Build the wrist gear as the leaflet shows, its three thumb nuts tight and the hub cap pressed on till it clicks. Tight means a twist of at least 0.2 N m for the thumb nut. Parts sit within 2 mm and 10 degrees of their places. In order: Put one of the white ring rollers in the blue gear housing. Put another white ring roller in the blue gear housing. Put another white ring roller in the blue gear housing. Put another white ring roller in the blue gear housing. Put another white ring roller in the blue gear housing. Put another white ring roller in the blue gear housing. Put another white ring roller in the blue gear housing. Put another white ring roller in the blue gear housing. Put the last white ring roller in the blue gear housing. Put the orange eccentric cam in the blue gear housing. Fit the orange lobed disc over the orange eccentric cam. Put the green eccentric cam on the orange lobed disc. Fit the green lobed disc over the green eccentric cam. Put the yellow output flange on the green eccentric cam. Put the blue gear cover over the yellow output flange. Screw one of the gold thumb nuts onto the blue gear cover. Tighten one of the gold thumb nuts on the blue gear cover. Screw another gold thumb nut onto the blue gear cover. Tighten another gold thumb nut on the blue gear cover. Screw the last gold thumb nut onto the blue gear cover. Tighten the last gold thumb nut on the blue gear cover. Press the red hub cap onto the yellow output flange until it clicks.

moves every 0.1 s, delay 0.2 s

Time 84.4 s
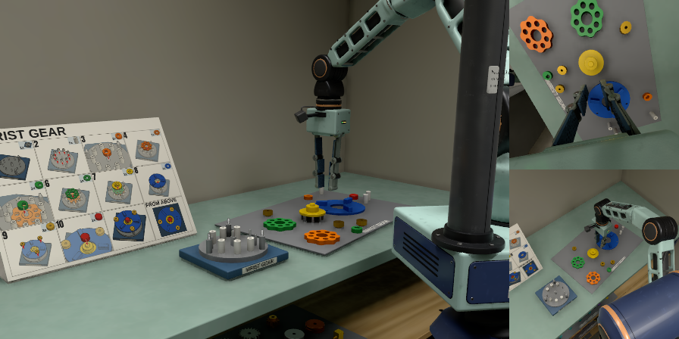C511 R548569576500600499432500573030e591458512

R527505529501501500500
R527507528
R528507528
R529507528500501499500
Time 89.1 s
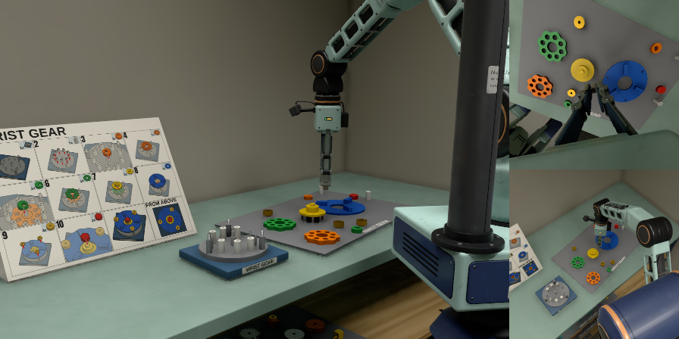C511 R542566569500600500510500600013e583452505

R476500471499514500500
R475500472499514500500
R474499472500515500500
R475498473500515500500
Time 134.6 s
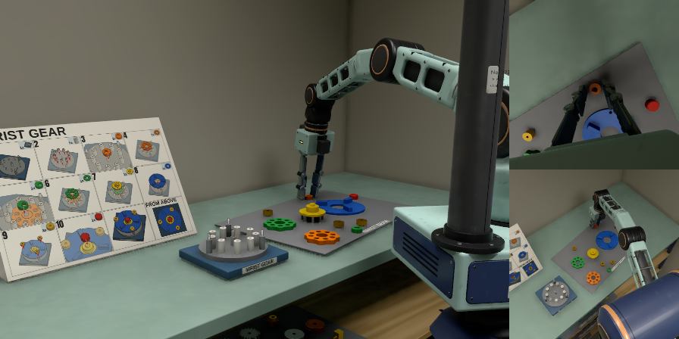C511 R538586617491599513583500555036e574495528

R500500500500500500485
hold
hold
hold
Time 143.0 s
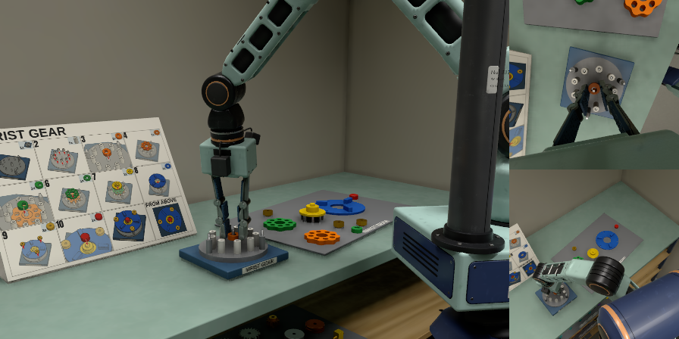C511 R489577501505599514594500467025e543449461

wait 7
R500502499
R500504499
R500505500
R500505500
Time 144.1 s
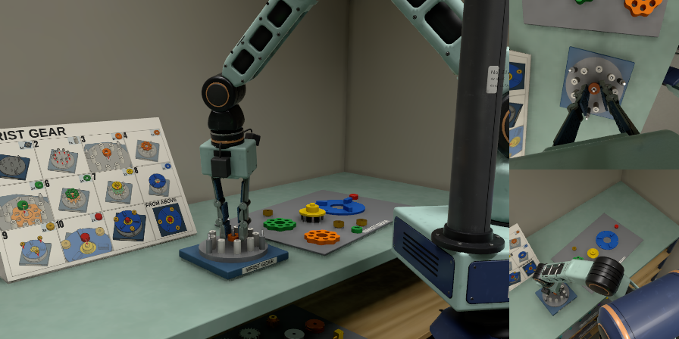C511 R489578501505599515594500467025e542449461

R499505500
R499504500
R500503499
R500503499
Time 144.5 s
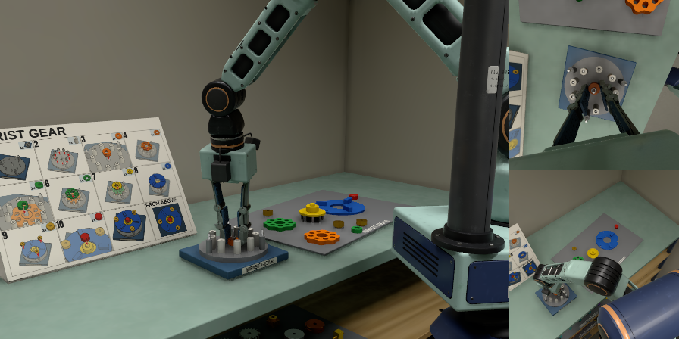C511 R489580501505599515594500467025e541451462

hold
hold
hold
hold
hold
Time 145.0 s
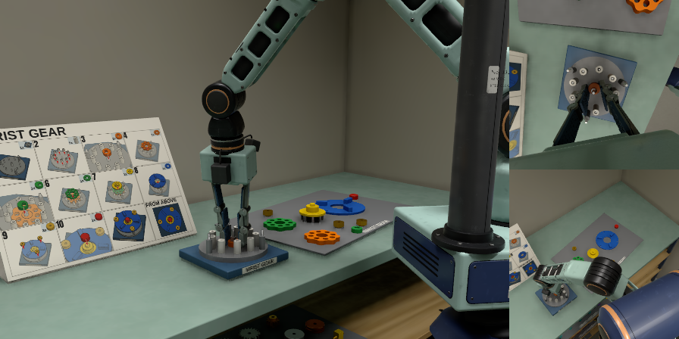C511 R489581501505599515594500467025e541451462

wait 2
R500502499500500500515
R500502499500500500506
hold
R501501500
R501500500
R501498500
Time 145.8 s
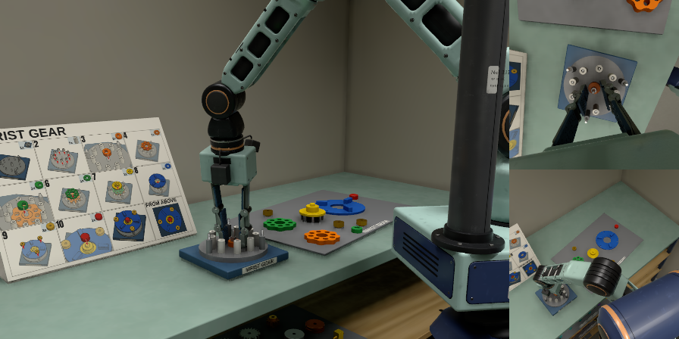C511 R489581501505599515594500467031e541451461

R501495500
R500490501
R499486502
R499485501
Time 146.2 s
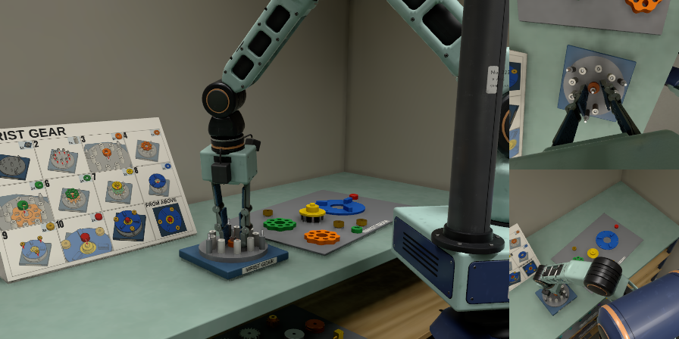C511 R489580501505599515594500467031e542450461

R500485500
R500486501
R500488501
R500493500
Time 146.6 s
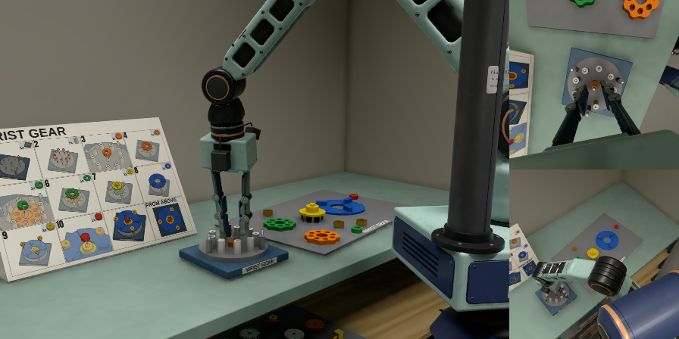C511 R489573501505599515594500467031e545447460

R500496499
hold
hold
hold
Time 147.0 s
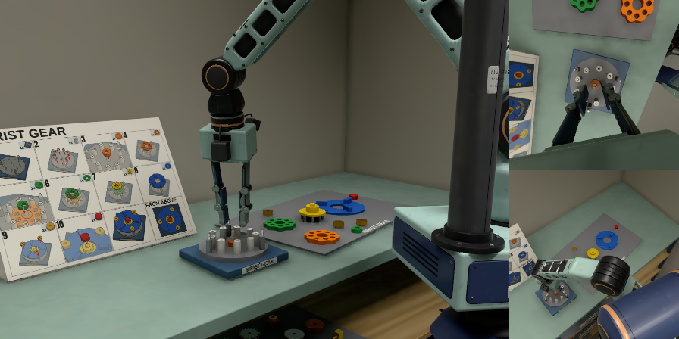C511 R489570501505599515594500467031e546446460

R502500502500498500540
R505499504499495500540
R510499506499492500540
R515499507499489499540
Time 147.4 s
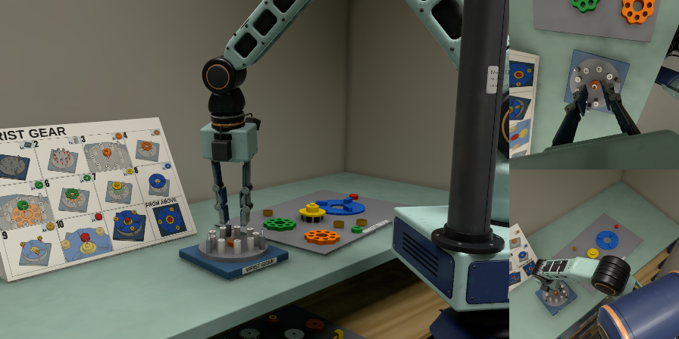C511 R490570502505599514595500470041e547445461

R517500508498486499534
R517500509498486499500
R517500509498486499500
R516499509498486500500
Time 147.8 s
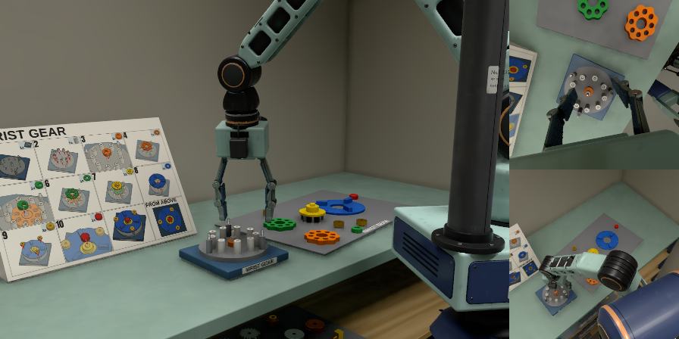C511 R496570505503599513599499487088e551443463

R517500509498486500500
R518501509498486499500
R517501509498485499500
R517501509498485499500
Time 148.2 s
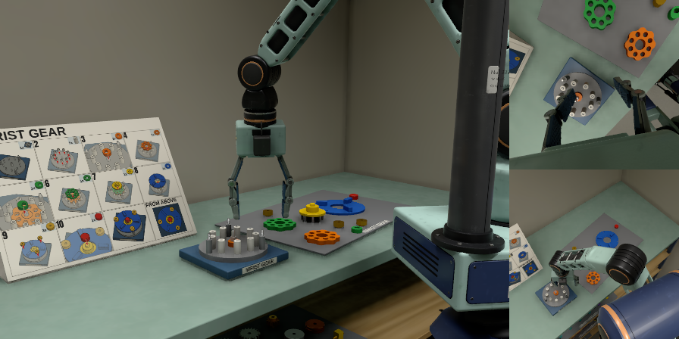C511 R503569509501599511600498509088e557441467

R517500509498486499500
R517499510498486499500
R516499510498486500500
R517500509498486499500
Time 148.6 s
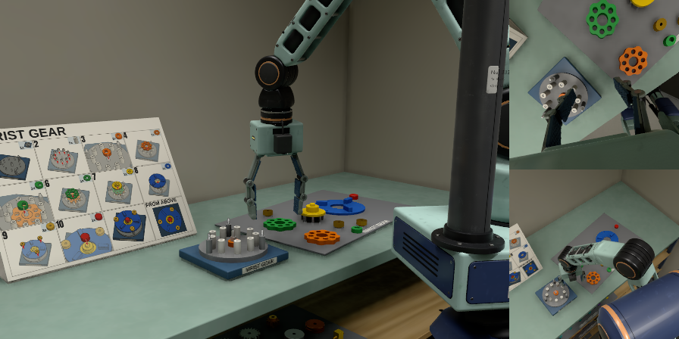C511 R512570514500600507594497534088e564439471

R518500508499486499500
R518500509499486499500
R518501510498486499500
R519503510498486499500
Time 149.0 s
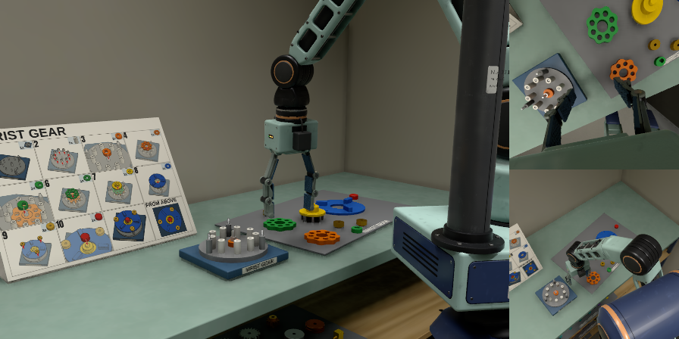C511 R520569517499600505584498554088e569438474

R520505511498486500500
R522506513498485500500
R523507513498486499500
R522508511498487499500
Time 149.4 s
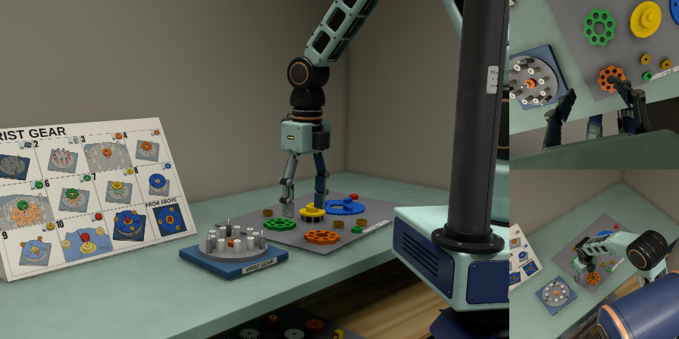C511 R527571522499600502572499569088e572438477

R517510509499489499500
R512513507500493499500
R506515503500496500500
R501516501
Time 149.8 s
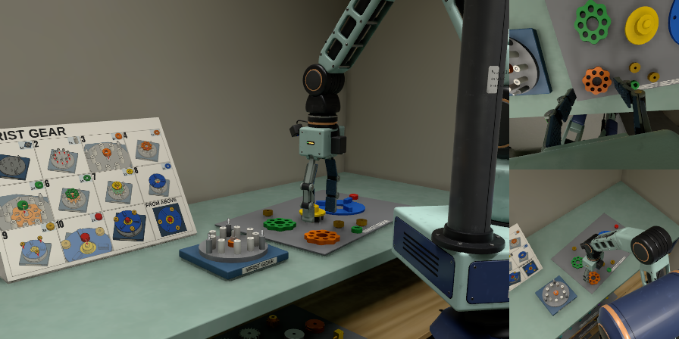C511 R536576527500600500558500582088e575440484

R499515500
R499513500
R500510499
R501509499
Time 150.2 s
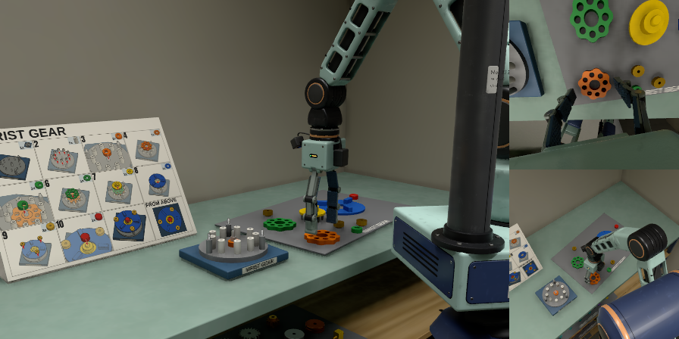C511 R536582527500600500557500582088e574442487

R500506500
R500503500
hold
hold
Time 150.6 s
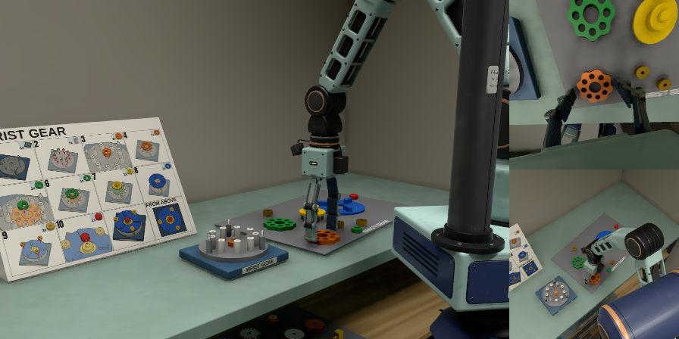C511 R536585527500600500557500582088e572444489

hold
R500500500500500500482
hold
hold
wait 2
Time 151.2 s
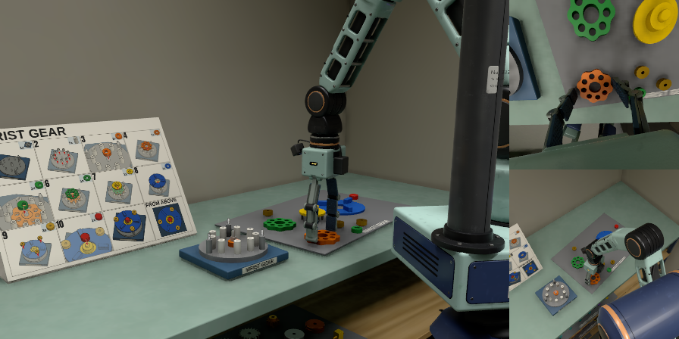C511 R537585527500600500557500582076e572444489

hold
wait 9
R500502500499500500515
hold
hold
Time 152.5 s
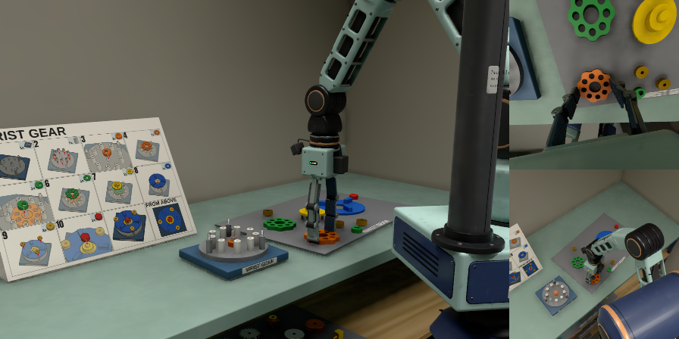C511 R537585527500600500557500582070e572444489

hold
hold
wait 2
R500502501
R501503501
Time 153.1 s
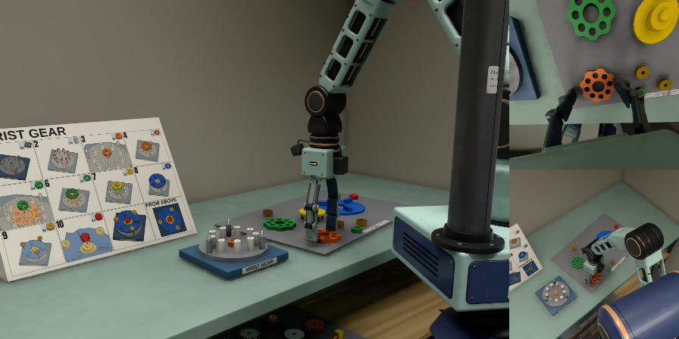C511 R537585527500600499557501582085e572444490

R501504502
R500504501500500500500
hold
hold
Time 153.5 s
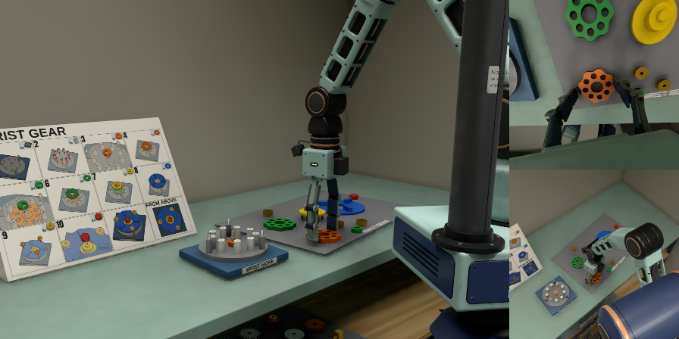C511 R537586527500600500557500582084e572445490

hold
R500502500499500500485
hold
hold
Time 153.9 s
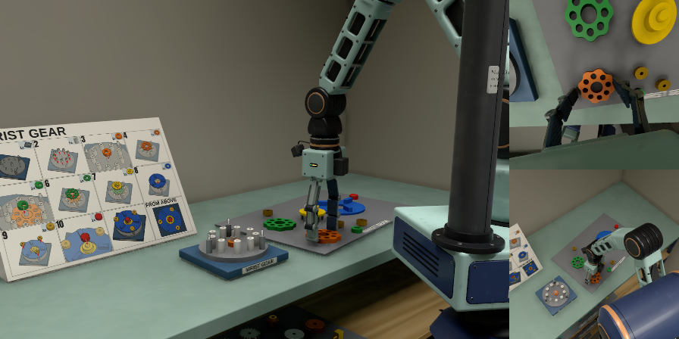C511 R537586527500600500557499582084e572445490

hold
hold
R500505499499500501497
hold
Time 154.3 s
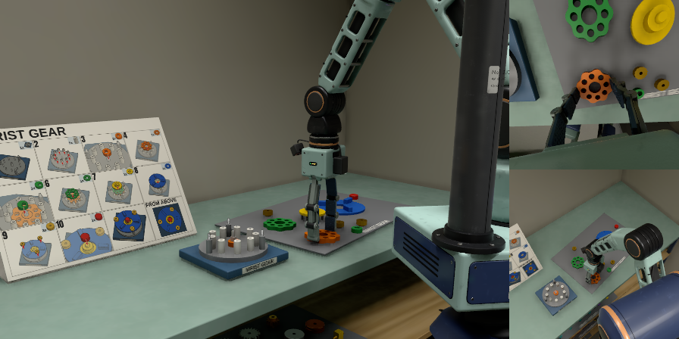C511 R537585527501600501557499582071e571444489

hold
R501506500
hold
hold
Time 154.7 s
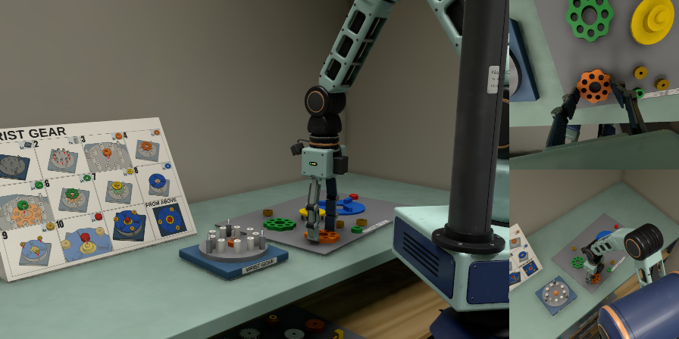C511 R537585527500600501557499582070e572444489

R500502500498500500496
R500499500498500500509
R500497501
R500495500
hold
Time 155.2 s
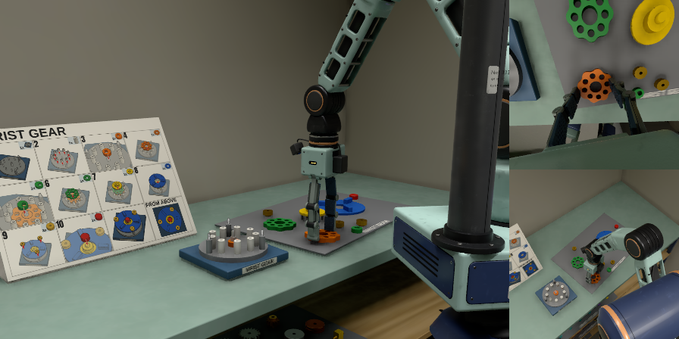C511 R537585527501600500557499582067e572444489

R500499500500500500520
hold
hold
hold
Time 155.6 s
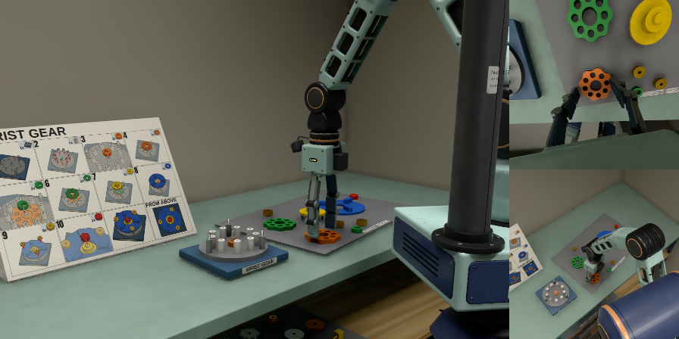C511 R537583527500600500557500582081e573444489

hold
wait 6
R501502501
R502504502
R502506502
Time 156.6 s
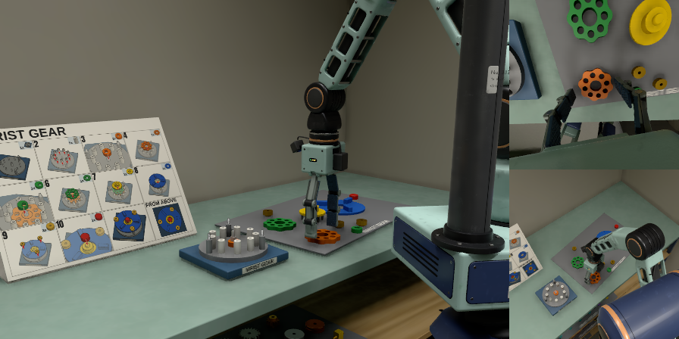C511 R537584527500600500557500582090e573444489

R501506502
R500505501
R500503500
R500502499
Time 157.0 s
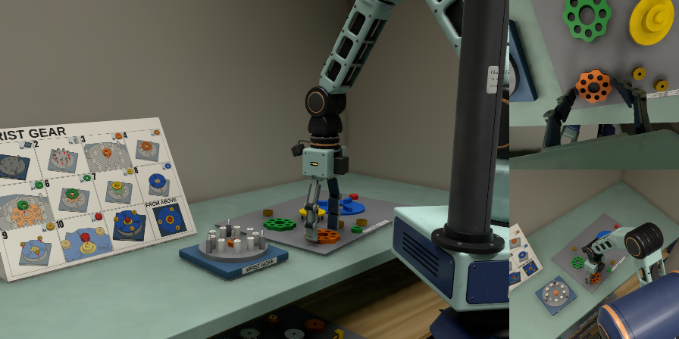C511 R537586528500600500557500582090e572445490

hold
hold
R500500500500500500480
hold
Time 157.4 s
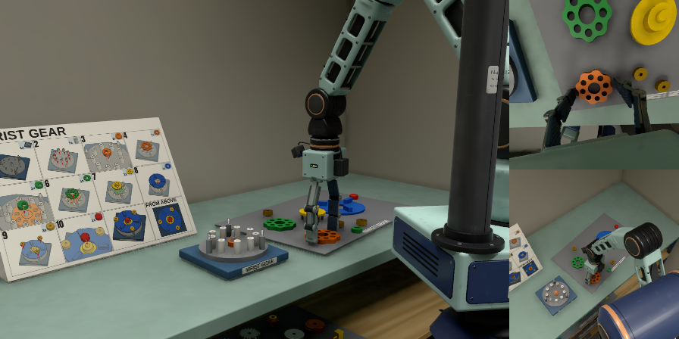C511 R537587528500600500557500582090e572445491

hold
hold
hold
hold
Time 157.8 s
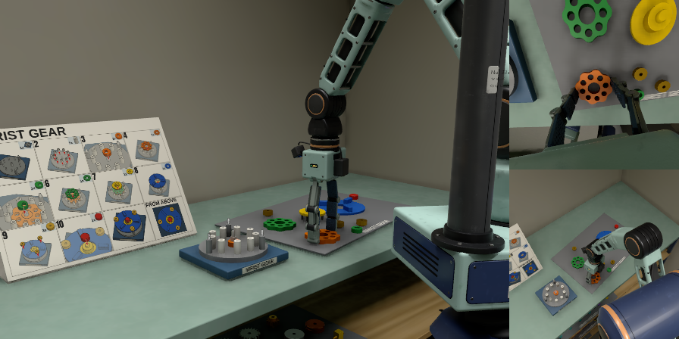C511 R537587528500600500557500582074e572445491

R501500500500500500494
hold
R500500500
hold
hold
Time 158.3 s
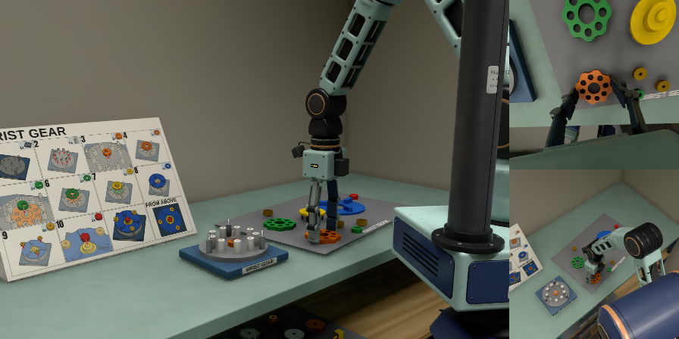C511 R537587528500600500557500582074e572445491

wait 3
R500497500
R499493500
R497485498
R493479496500501500500
R486475493500502500500
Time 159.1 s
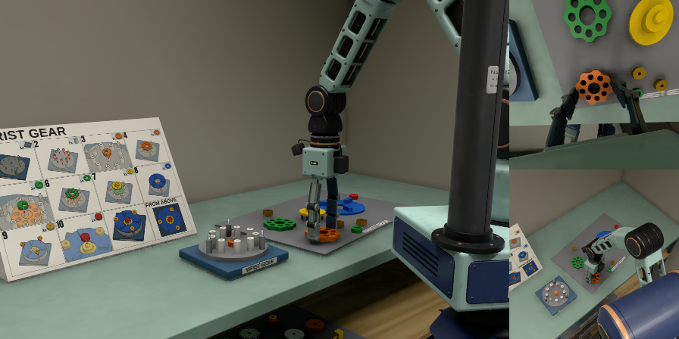C511 R537583528500600500557500582074e573443489

R479473490500503500500
R473475485500504500500
R470481481500505500500
R467490480499505500500
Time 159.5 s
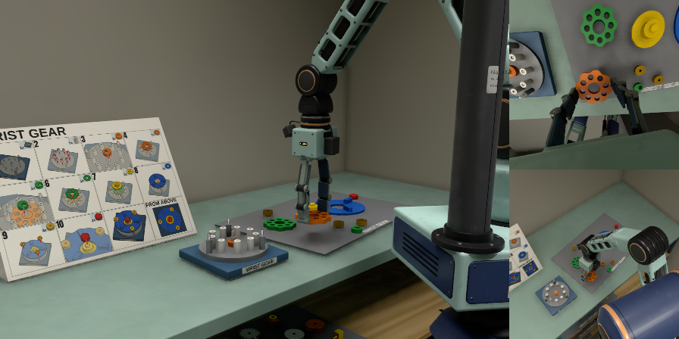C511 R530573524500600500560500580074e574440483

R465497481499505500500
R464501481500505500500
R462501480500505501500
R461500478500505501500
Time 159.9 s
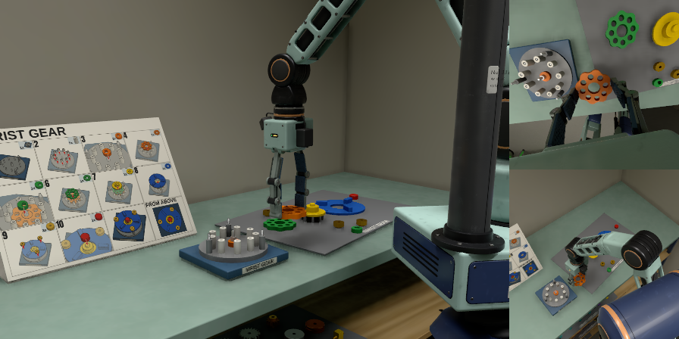C511 R515569516501600500566500575074e568440478

R461500478500505501500
R463500479500504501500
R468502482500504500500
R476505487
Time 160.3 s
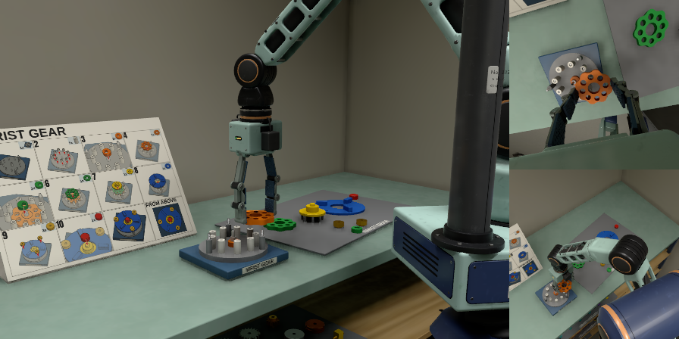C511 R498569506500600500572500570074e559443476

R485507492500502501500
R494508496
R499507500
R500506501
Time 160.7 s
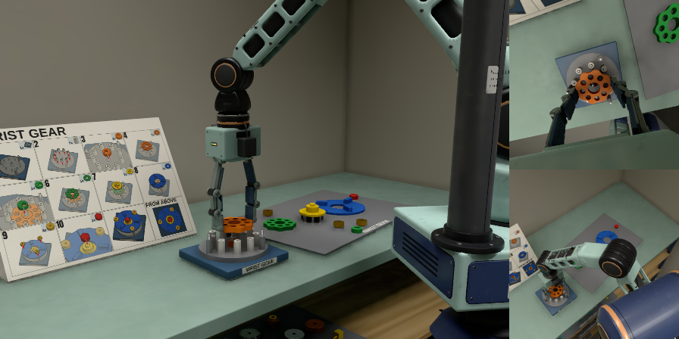C511 R489572501500600500575500567074e552447475

R500504500
hold
hold
hold
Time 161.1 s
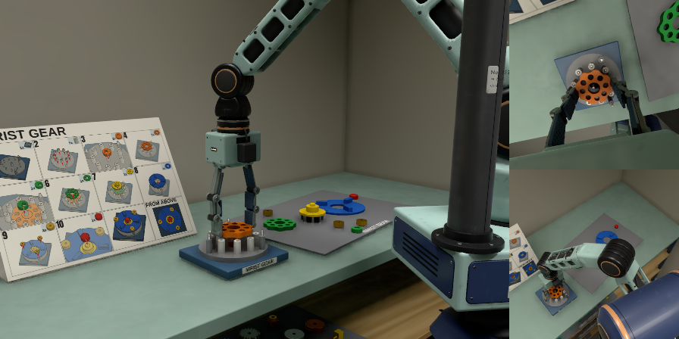C511 R489574501500600500575500567074e551448476

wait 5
R501501501
hold
R501502501
hold
R500502501
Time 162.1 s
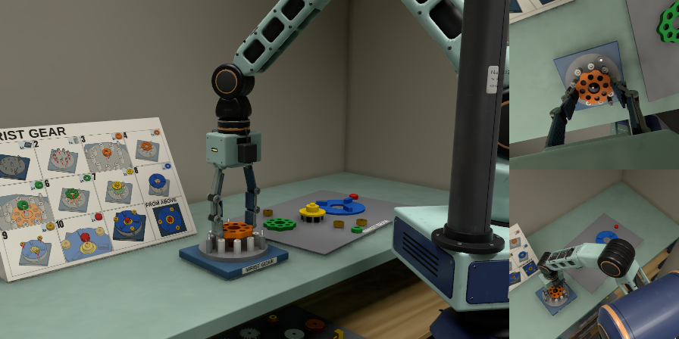C511 R489574501500600500575500567074e551448476

R500503501
R500503500
R500502500
hold
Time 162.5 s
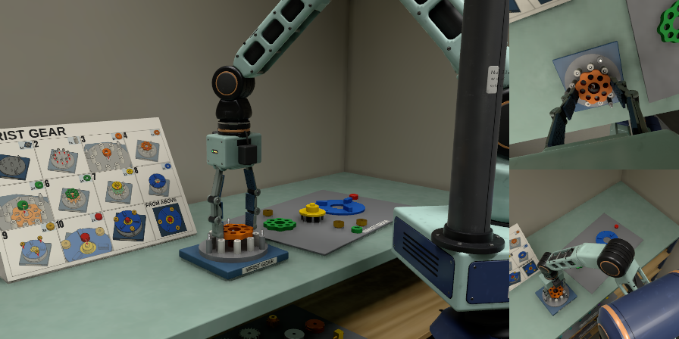C511 R489575502500600500575500567074e551448476

hold
hold
hold
hold
hold
hold
hold
R500502499
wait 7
R500501499
R500500499
R500499499
hold
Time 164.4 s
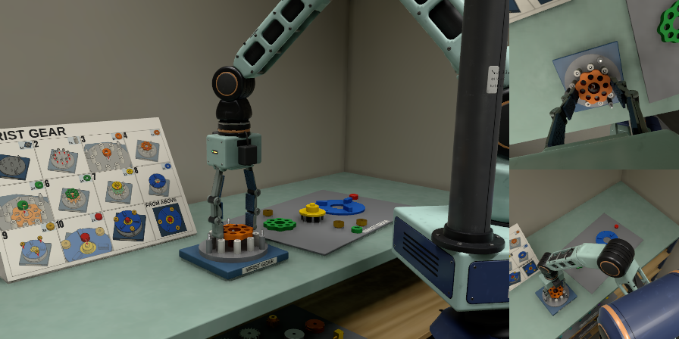C511 R489575502500600500575500567074e551448476

hold
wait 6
R500501500
hold
R500502500
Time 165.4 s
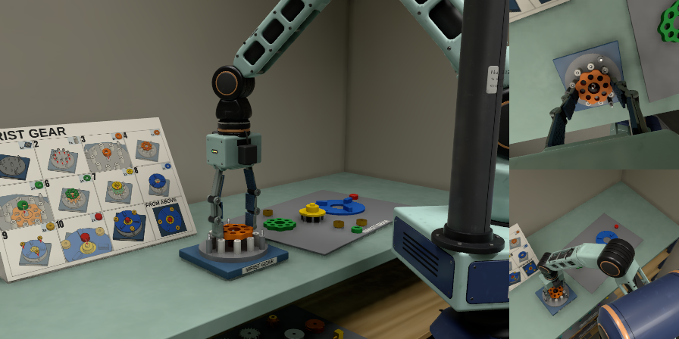C511 R489575501500600500575500567074e551448476

R499503500
hold
hold
hold
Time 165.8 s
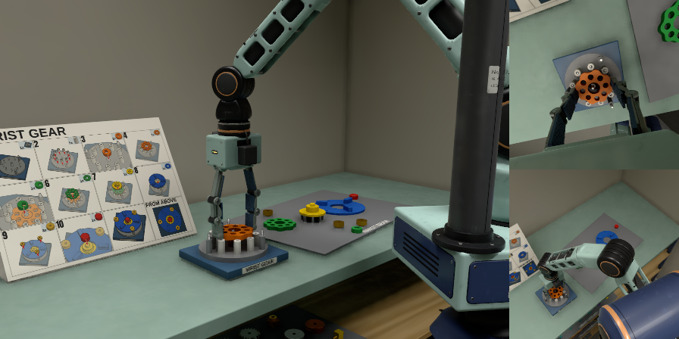C511 R489575501500600500575500567074e551448476

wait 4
R500502500
R500501500
R500500500
hold
hold
R500500500500500500514
R500500500500500500510
hold
hold
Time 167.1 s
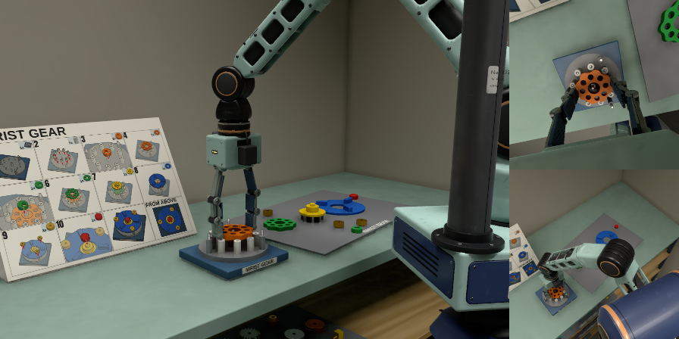C511 R489575501500600500575500567077e551448476

hold
R500498500
R500494500
R499491500
R499490500
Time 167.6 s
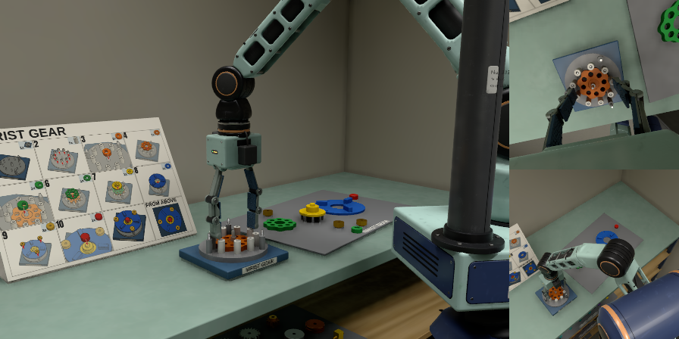C511 R489575501500600500575500567084e551448476

R500491500
R500492500
R500493500
R500496500
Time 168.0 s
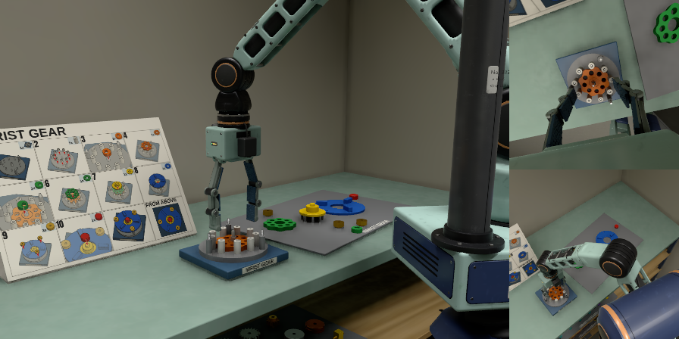C511 R489571501500600500575500567084e553446475

hold
R500500500
hold
hold
hold
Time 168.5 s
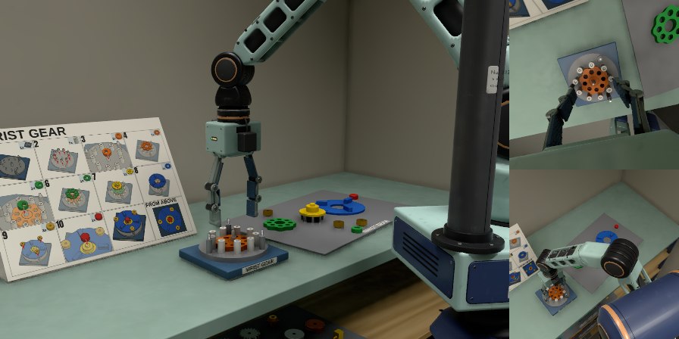C511 R489569501500600500575500567084e553446475

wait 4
R505499503500499500460
R512499507500499500460
R522499512500499500460
R531499515500498500466
R538499520500498500500
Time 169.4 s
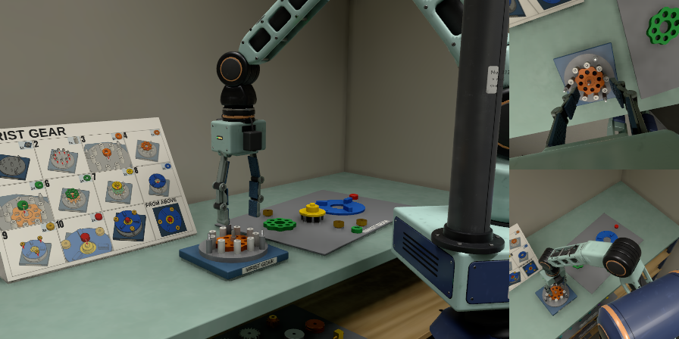C511 R494569504500600500574500568057e557444475

R541499522500498500500
R541501523500498499500
R539502522500498499500
R539502523500498499500
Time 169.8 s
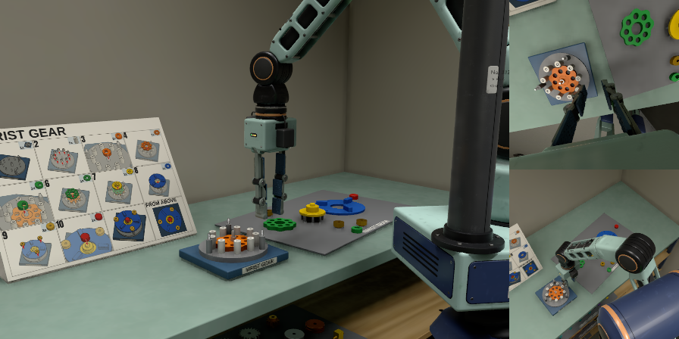C511 R509568512499600500572500570036e564441476

R540500524500498500500
R539500523500498500500
R539501522500498499500
R537503521500498499500
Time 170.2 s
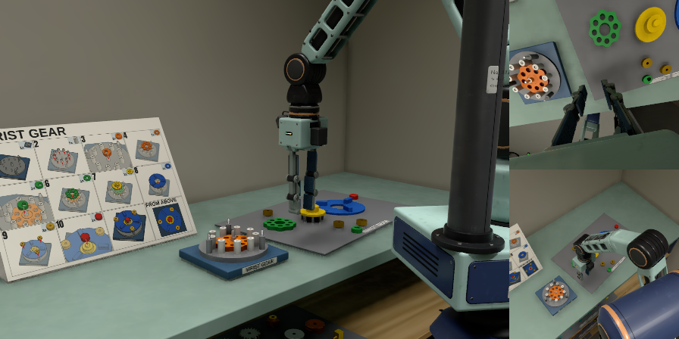C511 R527569522499600500569501572036e573438479

R536505520500498500500
R535507519500498500500
R533508517
R530509518500499499500
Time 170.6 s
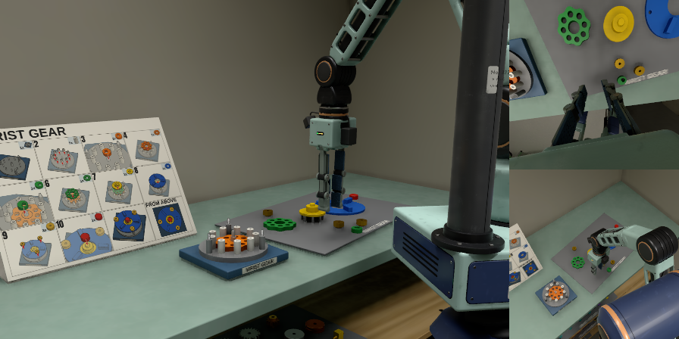C511 R543571532499600499567501574036e579438482

R527510518
R521512514501499499500
R514514508
R507516504
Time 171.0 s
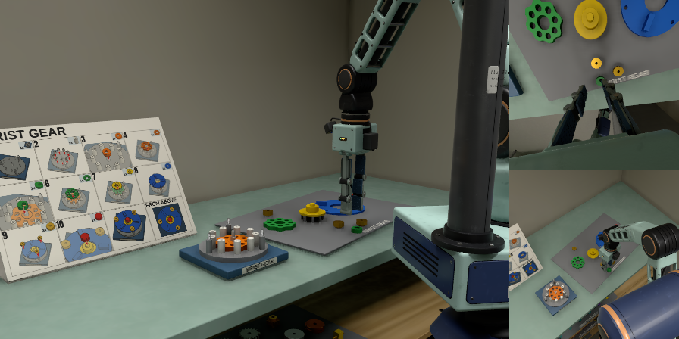C511 R556575539500600499566501575036e584439487

R503516501500500500500
R501514501
R500512500
R499510500
